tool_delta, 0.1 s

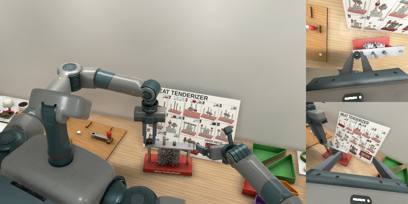R 270 941 1074, -14 54 83, 99 0 17, 128. L 9 1018 1189, 1 100 0, 100 -1 -3, 27. Base. Camera 1169, 1 57 82, 100 -2 0

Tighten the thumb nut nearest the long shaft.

R500500500 L501500502501500577473 B500500500
